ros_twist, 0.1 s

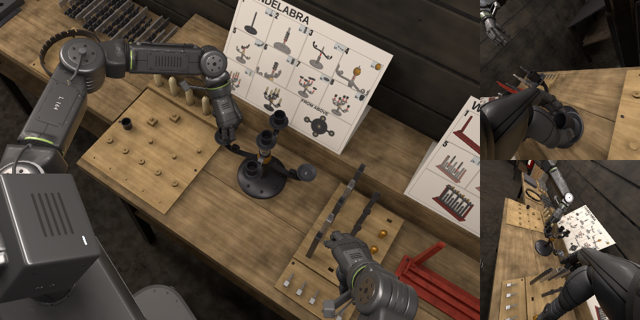R 472 -226 324, 0 0 -100, 44 90 0, 81, tips 13 -10 103, 18 89 104, 3 89 105, -11 90 102, -24 88 86. L 530 232 153, 0 1 -100, 20 98 1, 24, tips 15 -21 104, 21 -58 105, 5 -58 105, -8 -33 49, -18 -34 44. Base. Camera 188 -290 1190, 28 37 -89, 80 -60 1

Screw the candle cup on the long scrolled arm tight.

right_twist: {linear: {x: -0.003, y: -0.001, z: 0.001}, angular: {x: 0.00, y: 0.00, z: 0.00}}
right_gripper: {position: 0.081}
right_thumb: {thumb_x: 0.000, thumb_y: 0.000, thumb_z: 0.000}
right_index: {index_x: 0.000, index_y: 0.000, index_z: 0.000}
right_middle: {middle_x: 0.000, middle_y: 0.000, middle_z: 0.000}
right_ring: {ring_x: 0.000, ring_y: 0.000, ring_z: 0.000}
right_little: {little_x: 0.000, little_y: 0.000, little_z: 0.000}
left_twist: {linear: {x: -0.009, y: -0.004, z: 0.001}, angular: {x: -0.01, y: 0.00, z: 2.03}}
left_gripper: {position: 0.027}
left_thumb: {thumb_x: 0.000, thumb_y: 0.018, thumb_z: 0.002}
left_index: {index_x: -0.002, index_y: -0.021, index_z: -0.001}
left_middle: {middle_x: 0.000, middle_y: 0.000, middle_z: 0.000}
left_ring: {ring_x: 0.000, ring_y: 0.000, ring_z: 0.000}
left_little: {little_x: 0.000, little_y: 0.000, little_z: 0.000}
cmd_vel: {linear: {x: 0.000, y: 0.000}, angular: {z: 0.00}}
